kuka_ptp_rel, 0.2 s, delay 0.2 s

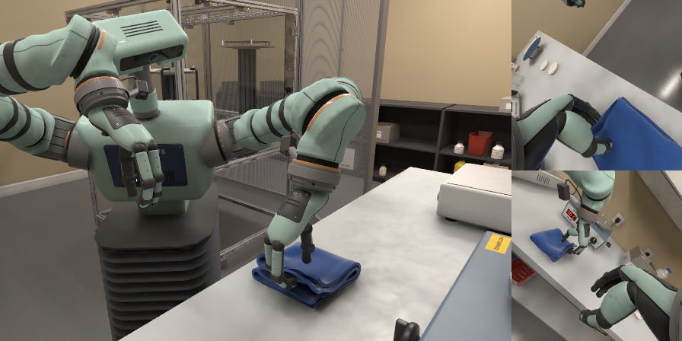R joints 132 36 -75 77 -111 81 -169, 589 97 1018, 0 0 -100, 76 65 0, 33, tips 13 16 104, 18 62 105, 3 62 105. L joints -51 146 74 67 151 -87 -4, 617 299 918, -21 24 -95, -62 71 32, 29, tips 13 -18 104, 18 -60 105, 4 -60 105. Torso joints 93. Camera 1035 221 1181, -96 6 -29, 6 100 0

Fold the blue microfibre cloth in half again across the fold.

R: GRIP(32.9)
L: PTP_REL {A1 0.60, A2 -4.65, A3 2.43, A4 3.00, A5 0.98, A6 4.62, A7 -2.89}
L: GRIP(43.4)
